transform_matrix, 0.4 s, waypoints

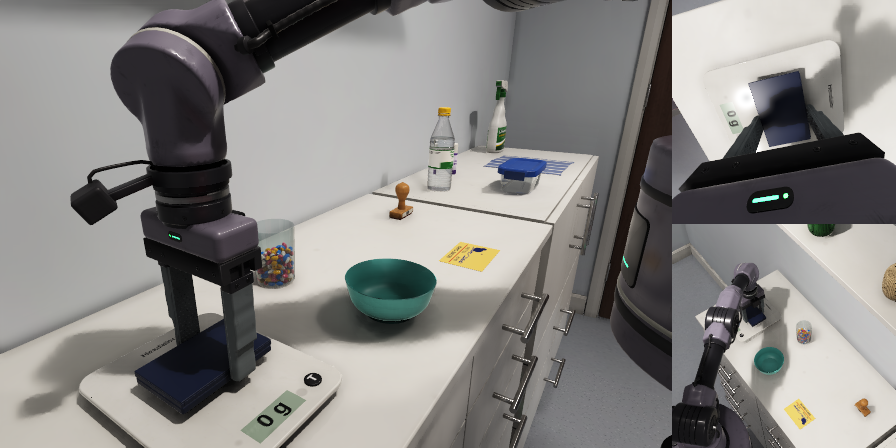R 495 449 44, 0 0 -100, 100 0 0, 73. Camera 182 671 306, 55 -77 -34, -82 -58 -1
matrix: 0.001 1.000 0.000 0.495 1.000 -0.001 -0.003 0.449 -0.003 0.000 -1.000 0.044; gripper: 0.073

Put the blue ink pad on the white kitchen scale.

matrix: 0.001 1.000 -0.002 0.495 1.000 -0.001 0.000 0.449 0.000 -0.002 -1.000 0.036; gripper: 0.066
